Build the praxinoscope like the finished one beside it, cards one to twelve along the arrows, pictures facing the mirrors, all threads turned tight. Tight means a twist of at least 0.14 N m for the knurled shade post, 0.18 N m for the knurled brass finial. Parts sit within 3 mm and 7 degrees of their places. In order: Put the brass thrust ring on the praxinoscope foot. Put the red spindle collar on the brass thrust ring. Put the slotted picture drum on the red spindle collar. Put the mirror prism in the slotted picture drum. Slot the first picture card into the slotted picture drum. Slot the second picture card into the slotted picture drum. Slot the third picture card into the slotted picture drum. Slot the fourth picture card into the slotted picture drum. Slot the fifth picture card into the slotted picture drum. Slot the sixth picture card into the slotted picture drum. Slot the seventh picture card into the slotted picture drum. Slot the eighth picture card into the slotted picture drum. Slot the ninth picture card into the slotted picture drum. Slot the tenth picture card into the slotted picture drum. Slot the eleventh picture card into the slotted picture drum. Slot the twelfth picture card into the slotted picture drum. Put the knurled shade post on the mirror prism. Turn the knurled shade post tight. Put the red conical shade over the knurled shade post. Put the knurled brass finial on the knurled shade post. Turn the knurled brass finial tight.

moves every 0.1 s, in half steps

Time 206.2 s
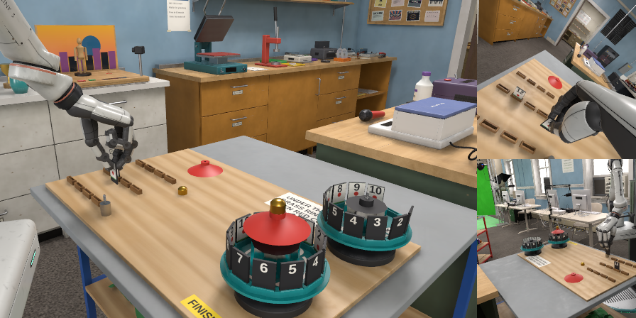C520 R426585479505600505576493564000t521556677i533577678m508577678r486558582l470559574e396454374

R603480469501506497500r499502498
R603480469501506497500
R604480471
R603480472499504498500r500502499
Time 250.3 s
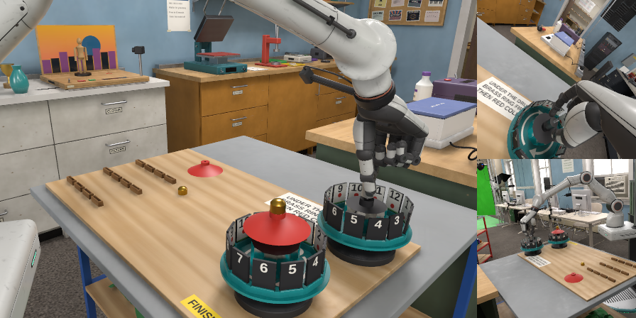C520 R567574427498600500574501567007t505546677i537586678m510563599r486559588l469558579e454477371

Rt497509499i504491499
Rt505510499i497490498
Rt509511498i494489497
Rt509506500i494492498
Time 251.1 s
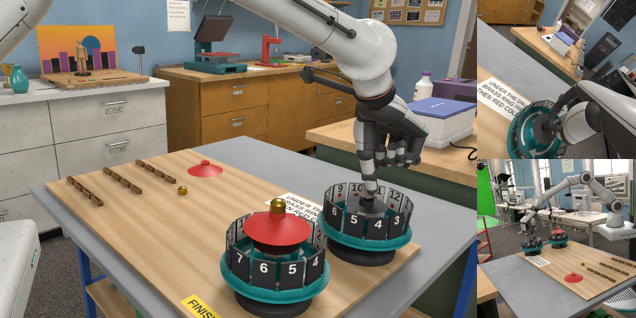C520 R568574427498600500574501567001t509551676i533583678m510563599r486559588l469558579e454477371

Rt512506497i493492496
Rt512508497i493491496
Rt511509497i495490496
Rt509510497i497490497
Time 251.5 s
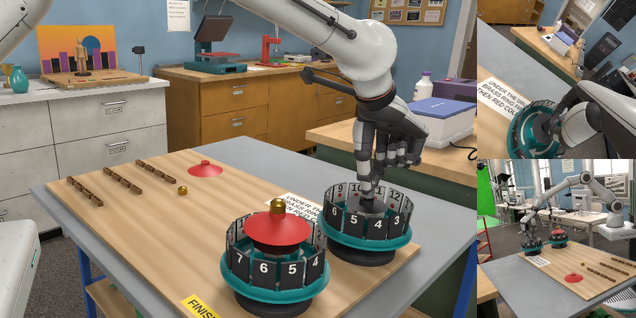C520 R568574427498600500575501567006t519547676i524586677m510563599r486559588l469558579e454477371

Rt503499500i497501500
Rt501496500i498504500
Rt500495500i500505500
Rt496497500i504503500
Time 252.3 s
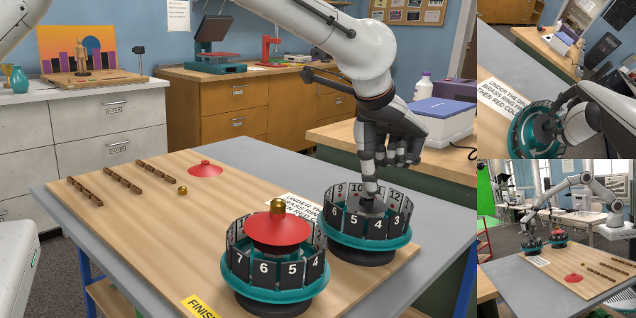C520 R567574427498600500575501567004t503549677i539584678m510563599r486559588l469558579e454477371

Rt502509499i500491498
Rt508510498i494489497
Rt509510498i494489497
Rt508505500i495493498
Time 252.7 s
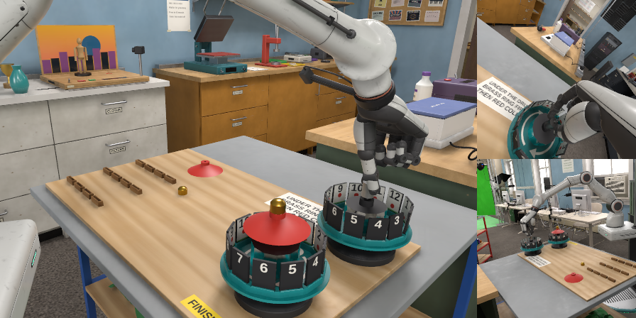C520 R567574427498600500575501567000t506555676i536579678m510563599r486559588l469558579e454477371

R498498496t509504500
Rt510504499i495494497
Rt511505498i494494497
Rt512505498i493493497
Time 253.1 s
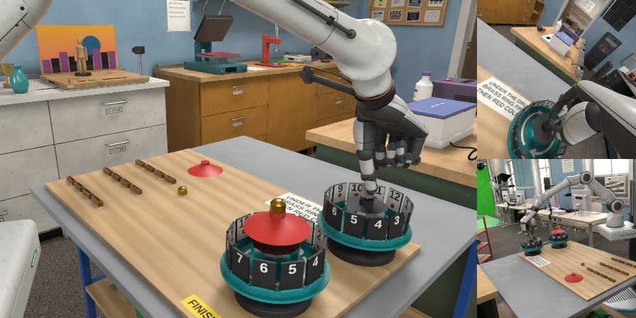C520 R567574427498600500574501567001t510550676i532583678m510563599r486559588l469558579e454477371

Rt512507497i493492496
Rt512508497i494491496
Rt511510497i496490497
hold
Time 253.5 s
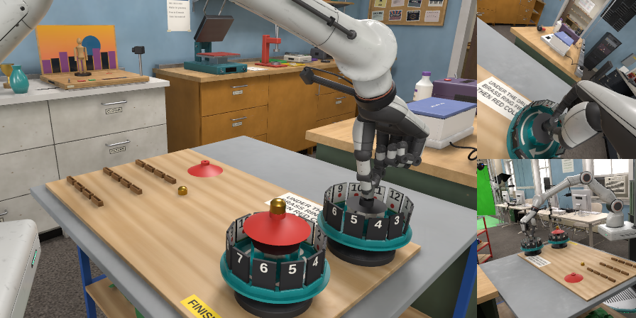C520 R568574426498600500575501567006t520547676i523586678m510563599r486559588l469558579e454477371

Rt503497500i499503500
Rt501495500i500505500
Rt499495500i502505500
Rt492498500i507501500
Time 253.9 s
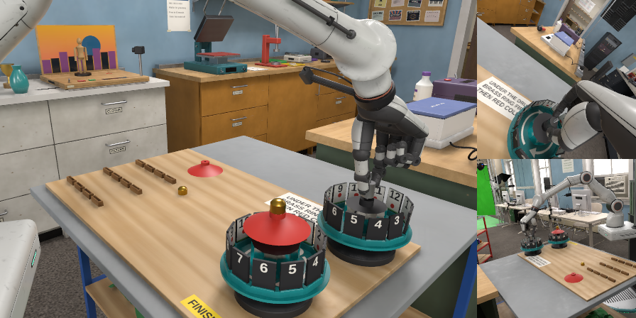C520 R567574427498600500575501567014t520542676i524591678m510563599r486559588l469558579e454477371

Rt486504500i513496500
Rt484508500i514492500
Rt490509499i510492499
Rt498509499i502492498
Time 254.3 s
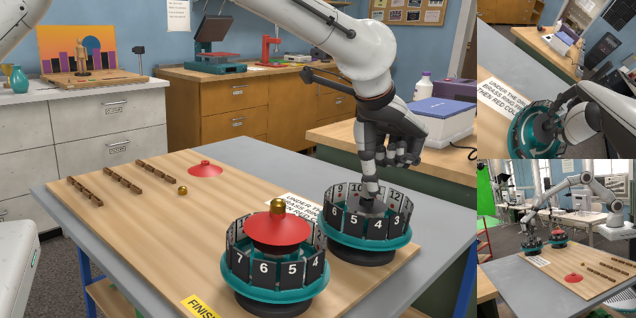C520 R567574427498600500575501567001t503550676i540582677m510563599r486559588l469558579e454477371

Rt506510499i496490498
Rt509511499i494489497
Rt509506500i495492498
Rt509505500i495493498
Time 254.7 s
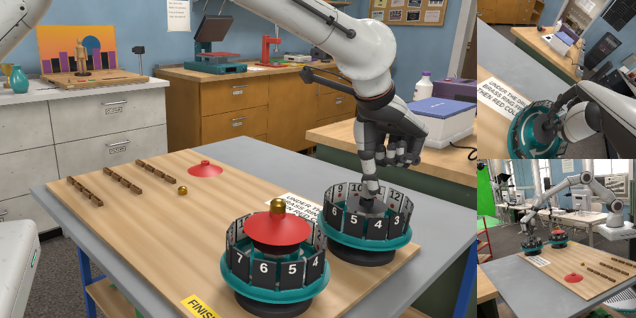C520 R567574427498600500574501567000t506554676i537581678m510563599r486559588l469558579e454477371

Rt510505499i494493497
Rt511505498i494493496
Rt511506498i493492496
Rt511507497i493492496
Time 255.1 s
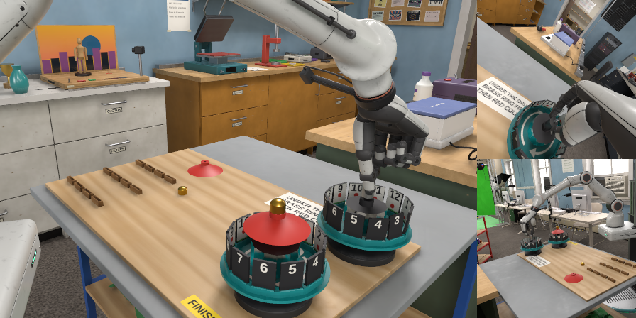C520 R567574427498600500575501567003t513549677i530585678m510563599r486559588l469558579e454477371

Rt511508497i494491497
Rt510509497i496490497
Rt508510497i497490497
Rt502498500i497501500
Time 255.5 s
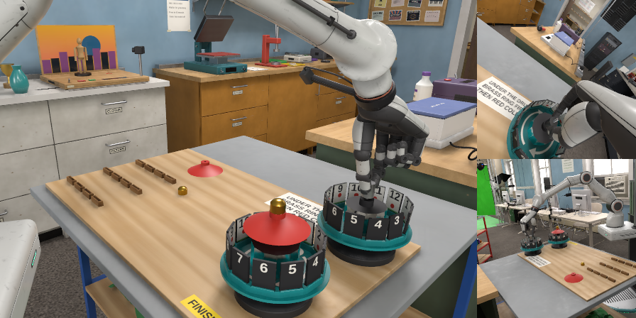C520 R567574427498600500575501567007t521547677i522586678m510563599r486559588l469558579e454477371

Rt501495500i499504500
Rt500495500i501505500
Rt495497500i505503500
Rt488502500i511499500
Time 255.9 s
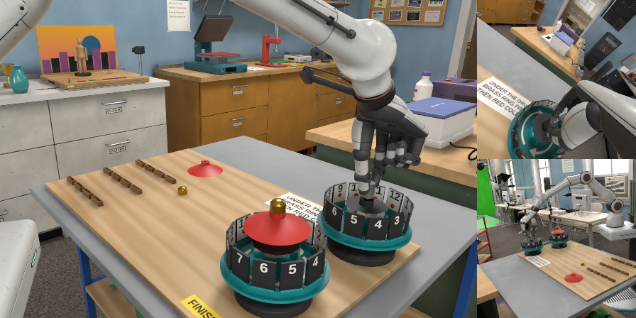C520 R567574427498600500575501567014t518542677i526591678m510563599r486559588l469558579e454477371

Rt484507500i514494500
Rt486509499i512492499
Rt495509499i505492499
Rt503510499i498491498
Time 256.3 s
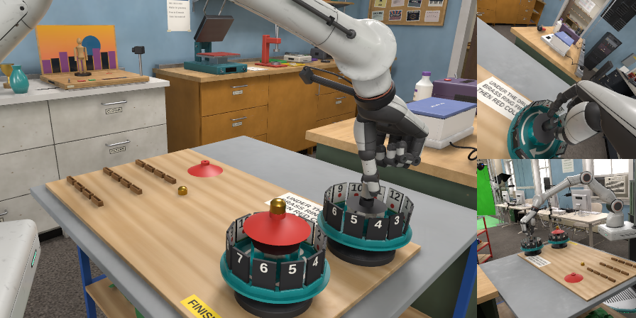C520 R567574427498600500575501567000t503552676i539581677m510563599r486559588l469558579e454477371

Rt509511499i495489498
Rt510506500i495492498
hold
Rt509504499i495493497
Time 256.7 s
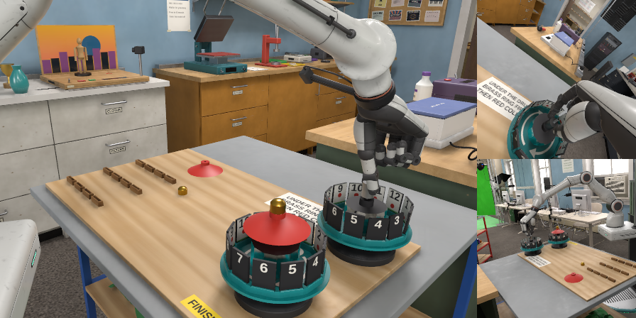C520 R567574427498600500575501567000t507554676i536580678m510563599r486559588l469558579e454477371

Rt510504499i494493497
Rt512505498i494493497
Rt512506498i493493497
Rt513507497i494492496
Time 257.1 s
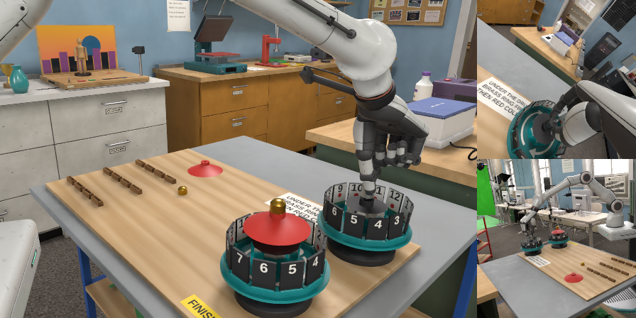C520 R568574427498600500575501567004t513548676i529585678m510563599r486559588l469558579e454477371

Rt512509497i494491496
Rt510510497
Rt504499500i497501500
Rt502496500i499503500
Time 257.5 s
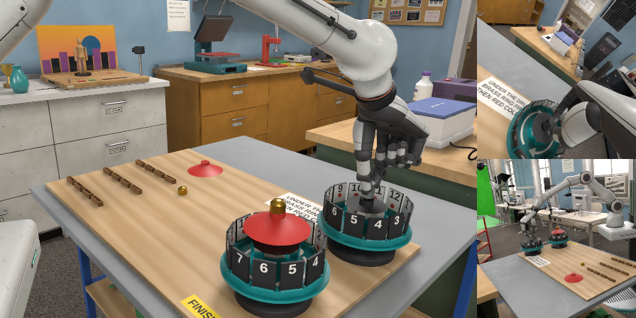C520 R568574426498600500575501567008t519546676i522587678m510563599r486559588l469558579e454477370

Rt502495500i500505500
Rt498496500i502503500
Rt491500500i508500500
Rt485505500i513495500
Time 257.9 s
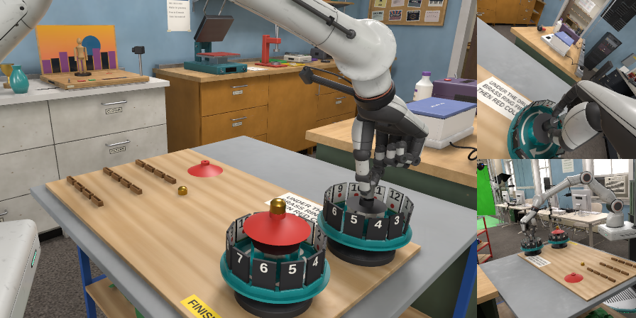C520 R567574427498600500575501567013t514542677i528590678m510563599r486559588l469558579e454477371

Rt485508500i514492500
Rt492509499i509492499
Rt500509499i501492498
Rt507511499i495490498
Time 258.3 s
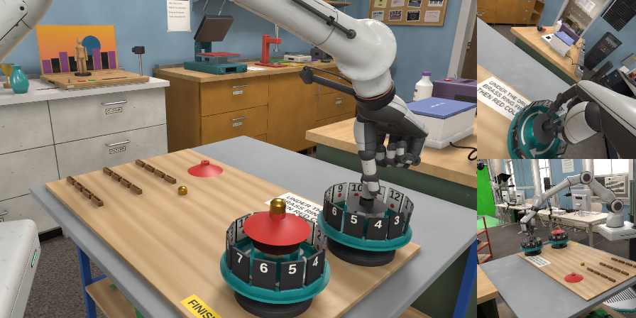C520 R567574427498600500575501567000t505553676i539581677m510563599r486559588l469558579e454477371

Rt509510499i494489497
Rt509505500i495492498
Rt509504499
Rt510504499i495493497
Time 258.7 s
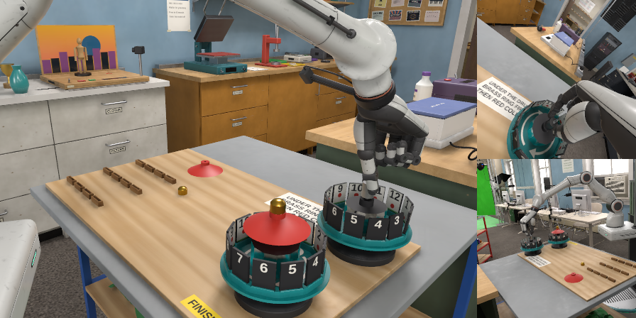C520 R567574427498600500574501567000t508553676i536582678m510563599r486559588l469558579e454477371

Rt511505498i494493496
Rt511506498i493493496
Rt511507497i493492496
Rt511508497i494491497
